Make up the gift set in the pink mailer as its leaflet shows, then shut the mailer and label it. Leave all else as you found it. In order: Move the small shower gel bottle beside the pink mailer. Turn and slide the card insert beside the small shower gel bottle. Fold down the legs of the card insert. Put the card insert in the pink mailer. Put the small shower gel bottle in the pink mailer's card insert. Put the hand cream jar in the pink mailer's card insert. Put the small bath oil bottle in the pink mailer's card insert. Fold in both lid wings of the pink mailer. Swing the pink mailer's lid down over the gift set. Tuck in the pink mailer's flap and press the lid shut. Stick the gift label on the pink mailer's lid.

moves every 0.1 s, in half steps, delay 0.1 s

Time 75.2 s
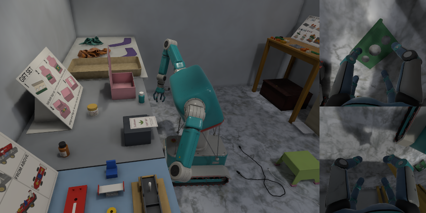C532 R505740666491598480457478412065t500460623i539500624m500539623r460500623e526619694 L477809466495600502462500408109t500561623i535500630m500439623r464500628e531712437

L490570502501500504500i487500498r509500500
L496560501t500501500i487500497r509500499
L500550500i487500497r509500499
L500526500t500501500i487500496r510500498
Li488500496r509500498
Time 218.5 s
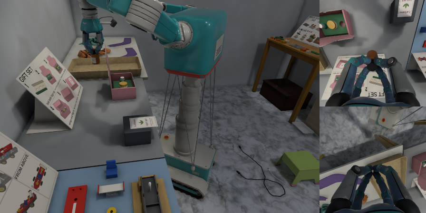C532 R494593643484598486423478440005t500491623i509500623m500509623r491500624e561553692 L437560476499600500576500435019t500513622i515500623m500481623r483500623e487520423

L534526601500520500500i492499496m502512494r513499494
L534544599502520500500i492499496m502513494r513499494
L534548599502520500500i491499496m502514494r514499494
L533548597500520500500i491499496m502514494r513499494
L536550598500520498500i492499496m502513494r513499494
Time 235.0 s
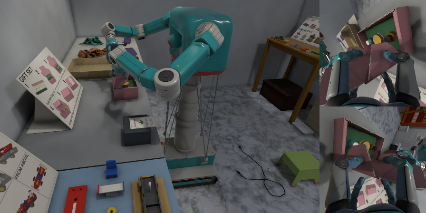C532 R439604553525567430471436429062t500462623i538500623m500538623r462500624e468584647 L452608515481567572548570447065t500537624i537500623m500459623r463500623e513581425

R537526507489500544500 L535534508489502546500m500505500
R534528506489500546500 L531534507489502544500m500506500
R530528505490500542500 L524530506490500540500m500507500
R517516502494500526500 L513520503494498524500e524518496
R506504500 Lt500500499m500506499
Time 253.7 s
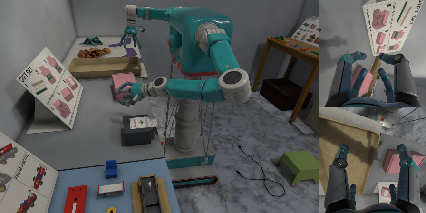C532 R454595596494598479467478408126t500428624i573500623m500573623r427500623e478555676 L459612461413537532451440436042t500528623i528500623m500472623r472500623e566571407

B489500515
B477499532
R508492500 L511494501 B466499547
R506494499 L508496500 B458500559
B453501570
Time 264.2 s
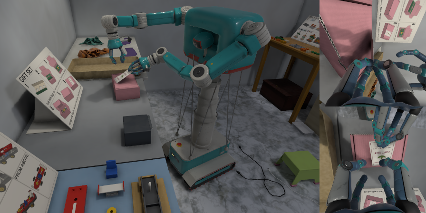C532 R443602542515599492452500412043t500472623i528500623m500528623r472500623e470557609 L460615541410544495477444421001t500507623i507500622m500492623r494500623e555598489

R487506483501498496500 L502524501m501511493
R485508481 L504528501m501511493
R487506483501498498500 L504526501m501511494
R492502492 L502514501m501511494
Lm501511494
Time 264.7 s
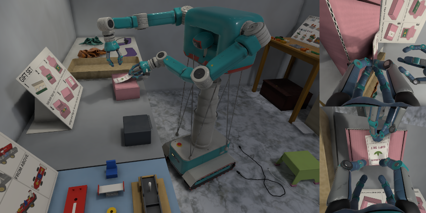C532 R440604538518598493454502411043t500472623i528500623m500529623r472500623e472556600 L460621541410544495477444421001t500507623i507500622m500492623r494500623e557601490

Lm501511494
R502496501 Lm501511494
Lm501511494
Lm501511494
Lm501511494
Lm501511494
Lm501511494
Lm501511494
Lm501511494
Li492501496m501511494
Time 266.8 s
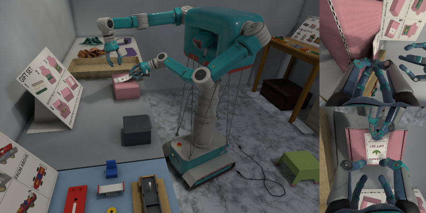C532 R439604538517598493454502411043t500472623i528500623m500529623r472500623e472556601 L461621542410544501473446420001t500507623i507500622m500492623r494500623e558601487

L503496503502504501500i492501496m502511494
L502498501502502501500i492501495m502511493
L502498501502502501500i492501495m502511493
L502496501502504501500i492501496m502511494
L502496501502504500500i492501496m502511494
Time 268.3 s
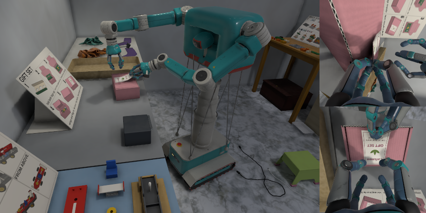C532 R442611536506600496453499412043t500472623i528500623m500529623r472500623e472561603 L461621542410543506470449420001t500507623i507500622m500492623r494500623e559602486

R515542492504500517500e502518501 Li492501496m502511494
R507534496502500510500e502510500 Li492501496m502511494
R504530499 Li492501496m502511494
R502522500 Li492501495m502511493
Li492501495m502511494
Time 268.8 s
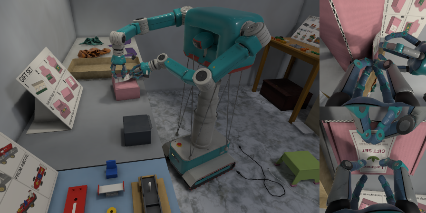C532 R444622534495600499453497412043t500472623i528500623m500529623r472500623e473565603 L461621542410543506470449420001t500507623i507500622m500492623r494500623e559602486

R502500501 Li492501496m502511494
Li492501496m502511494
Li492501496m502511494
R500500502 Li492501496m502511494
R500504502 Li492501496m502511494
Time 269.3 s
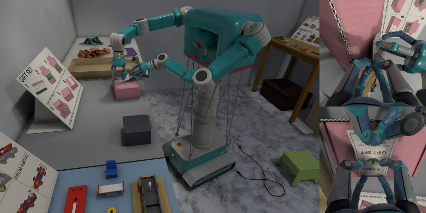C532 R444623534495600499453497412043t500472623i528500623m500529623r472500623e473565603 L461621542410543506470449420001t500507623i507500622m500492623r494500623e559602486

R502508500 Li492501495m502511494
R502510500 Li492501495m502511494
R500508500 Li492501495m502511494
R500506502 Lt500492495i491502495m502511493r515500491
Lt500491495i490502494m502513493r516500490
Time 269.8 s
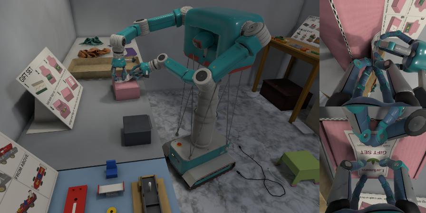C532 R444625534496600499453497412043t500472623i528500623m500529623r472500623e473566602 L461621542410543506470449419001t500507623i508500622m500493623r494500623e559602486

Lt500490494i488502494m502514492r518500489
Ri501500501 Lt500489494i488502493m503515491r519500488
R500506502 Lt500495497i494501497m501508496r510500495
R500508502 Lt500501500i500500499m500500499r499500500
L500496502t500502500i502500500m500498500r498500500
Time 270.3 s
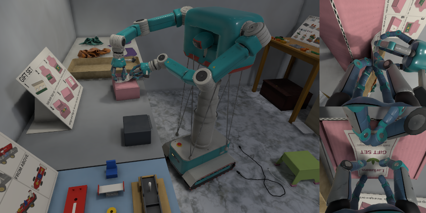C532 R444625534496600499453497412043t500472623i528500623m500529623r472500623e473566602 L461621542410543506470449419001t500507623i508500622m500493623r494500624e559602486

R500508502 Lt500502500i503500500m500497500r497500500
R500508502t500499501i501500502 Lt500503500i504500500m500496500r497500499
Lt500503500m500495500r497500499
R500508502 Li503500500
Lm500496500
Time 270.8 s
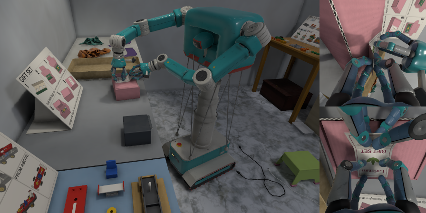C532 R444625534496600499453497412043t500472623i527500623m500529623r472500623e473566602 L461622542410543505471448419009t500511623i513500622m500489623r490500623e559602486

Lm500496500
Ri502500501
hold
L501494504i499500500m500497501
R500508502i503500501 L499498502
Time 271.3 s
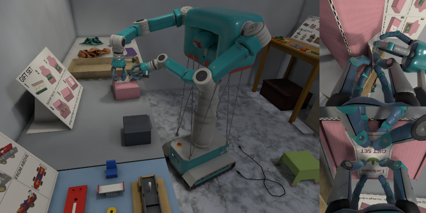C532 R444625534496600498453497412043t500472623i527500623m500529623r472500623e473567602 L461621542410543506470448420013t500512623i516500624m500485623r488500623e559602486

R500508502t500498500 Li496500498m500501500
R500508502i503500502 Lt500501500i497500499r498500500
R500508502 L500498498
R500510502t500499500 Li500500501
Ri504500502
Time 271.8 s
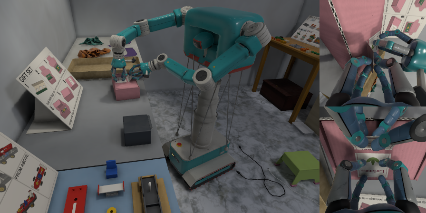C532 R444625534496600498453496412044t500471623i527500623m500528623r472500623e473567602 L461621542410543506470449420013t500513623i513500622m500486623r487500623e559602486

Rt500501500
hold
hold
Ri505500502
hold
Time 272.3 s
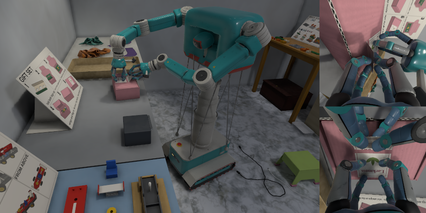C532 R444625534496600498453496412044t500471623i527500623m500528623r472500623e473567602 L461621542410543506470449420013t500513623i513500623m500486623r487500623e559602486

L498498500
Rt500501500
Ri506500502 L498498500
hold
L500498500
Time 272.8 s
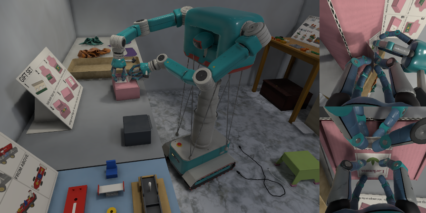C532 R444625534496600498453496412043t500472623i527500623m500528623r472500623e473567602 L461622542410543506470449420013t500513623i513500623m500486623r487500623e558602486

hold
Rr499500500 L507498502
L516496504
Ri507500503m500500501 L530494503
L536490495498504499500
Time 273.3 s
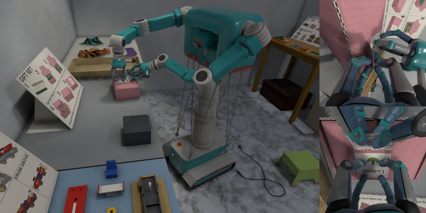C532 R444625534496600498453496412043t500472623i527500623m500528623r472500623e473567602 L463621543410543506470449420013t500513623i513500623m500486623r487500623e560603485

L528486474494520493500
Ri507500502 L516484448491536488500
L508480426486550485500
Ri508500502r501500500 L504478420486556485500
L503476425489554488500
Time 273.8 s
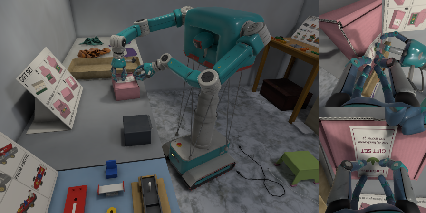C532 R444625534496600498453496412042t500472623i527500623m500528623r471500623e473567603 L469618531419552527445446437013t500513623i513500623m500486623r487500623e561588460

L503480437494546493500e491368424
Rt500499500 L502482444497542497500e483346449
L502486458498534499500e475354482
L498486468500520500500e476382504
Ri508500502 L498492484500514502500e465394532
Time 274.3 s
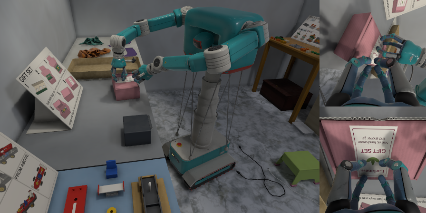C532 R444625534495600498453496412043t500472623i528500623m500528623r472500623e473567603 L471615517437557553423446466013t500513623i513500623m500486623r487500623e557554449

L498494486500512502500e456380561
Ri509500503 L498488478500512502500e462388570
L499486471500514500500e479430549
Rm500501500 L502494475500514500500e489468530
L501496481500514500500e494486516
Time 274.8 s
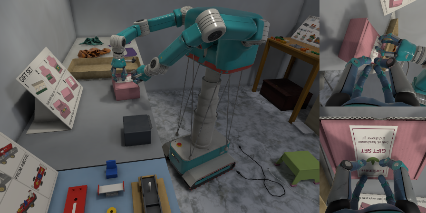C532 R444625534496600498453496412043t500472623i528500623m500528623r472500623e473567603 L470613512442555559421444474013t500513623i513500623m500486623r487500623e549532462

L502494483498514500500e496496507
L501490473499520502500e497502503
L502490467500526502500e499506502
L502494477500518500500
hold
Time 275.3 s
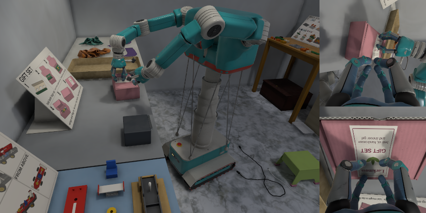C532 R444625534496600498453496412043t500472623i528500623m500528623r472500623e473567603 L471612505452555569418443489013t500513623i513500623m500486623r487500623e548532463

hold
hold
hold
hold
R500510502503500497500
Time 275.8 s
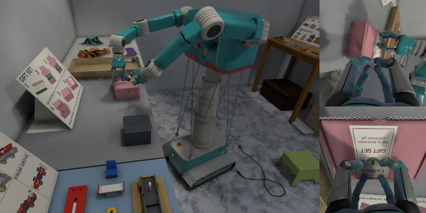C532 R444625534496600498453496412043t500472623i528500623m500528623r472500623e473567603 L471612505453555569418443489013t500513623i513500623m500486623r487500623e548532463

R500510502504500493500
R502510501504500493500r499500500
R504510501504500493500m500501501
R509510504
R516512504
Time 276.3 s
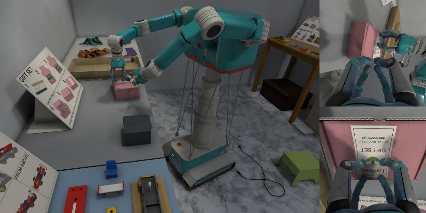C532 R444625534501600500453500412043t500471623i530500624m500528623r472500623e474567600 L471612505453555569418443489013t500513623i513500623m500486623r487500623e548532463

R523512509502500501500i505500501r499500501
R530512511501500504500
R532512512500500506500
R534512512500500508500i504500501
R536514513500500508500m500500501r501500500
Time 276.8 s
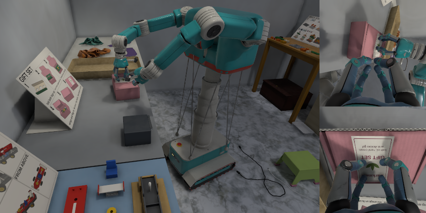C532 R450625536496600498452496412044t500471623i528500623m500529623r471500624e472568607 L471612505453555569418443489013t500513623i513500623m500486623r487500623e549532463

R536514513
R535514514502498501500i507500502
R532514512502498501500m500499500
R525514510i508500502
R518514508m500498500
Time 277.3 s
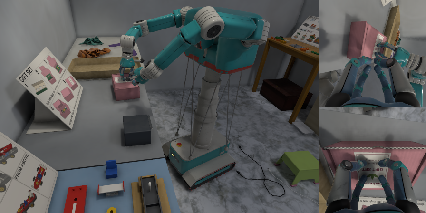C532 R457626538492600497453493412043t500473623i526500622m500529624r471500624e472569611 L471612505453555569418443489013t500513623i513500623m500486623r487500623e549532463

R512514507i509500503
hold
Ri510500503
Rt500497501m500498499
R508508506t500492501i515500502m500502499r496500499 L502492500t500505500i504500500m500496500r496500500
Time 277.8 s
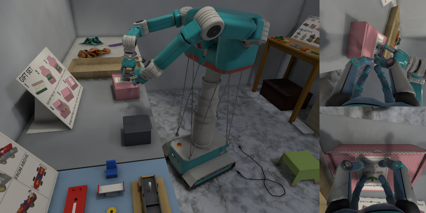C532 R458626538492600497453493412042t500473622i526500622m500529624r471500624e472569612 L471612505453555569418443489013t500513623i513500623m500486623r487500623e548532463

R505486505t500483501i525500501m500511499r489500499 L501470498t500513500i513500500m500488500r488500500e510482491
R500458506501500498500t500481501i527500501r489500500 L501446496t500520500i521500500m500480500r480500500e518470483
R486426510498500492500t500492500i515500500m500508500 L503438495t500521500i523500500m500478500r477500500e522468480
R473410517496500485500t500501499i497500499 L505446497e518474483
R461404525494500477500i491500499 L502468500r491500500e511484493
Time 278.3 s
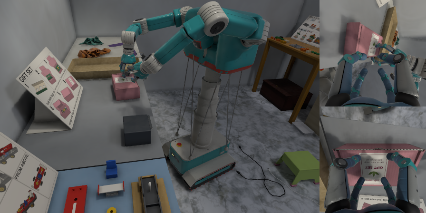C532 R456615540497600497453496412069t500457623i550500624m500539623r461500623e470563613 L471602504453555569418443489055t500535623i534500623m500467623r466500623e553525459

R457402525494498475500t500503500i491500500 L502488500t500503500m500496500
R464418522495498479500i495500500
R475438517496500485500
R488466511
L500496502
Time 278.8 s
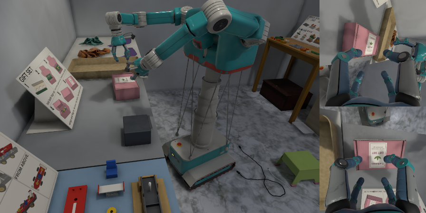C532 R447595545515599492453501412065t500460623i540500623m500539623r460500623e469555614 L471599504453555569418443489066t500540623i540500623m500461623r461500623e553525459

hold
R502498500
hold
hold
L502498501
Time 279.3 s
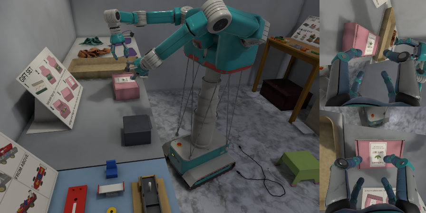C532 R447595545515599493453501412065t500460623i540500623m500539623r460500623e469555614 L471599504453555569418443489066t500540623i540500623m500461623r461500623e553525459

hold
hold
hold
hold
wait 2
R500498500
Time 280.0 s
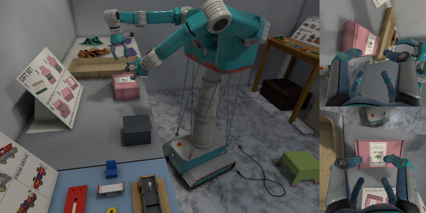C532 R447595545515599493453501412065t500460623i540500623m500539623r460500623e469555614 L471599504453555569418443489066t500540623i540500623m500461623r461500623e553525459

hold
hold
hold
hold
R502498501
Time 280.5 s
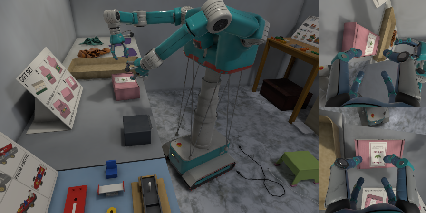C532 R447595545515599493453501412065t500460623i540500623m500539623r460500623e469555614 L471599504453555569418443489066t500540623i540500623m500461623r461500623e553525459

hold
hold
hold
hold
hold
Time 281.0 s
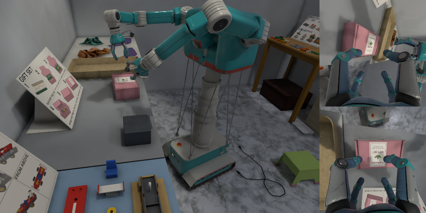C532 R447595545515599493453501412065t500460623i540500623m500539623r460500623e469555614 L471599504453555569418443489066t500540623i540500623m500461623r461500623e553525459

done
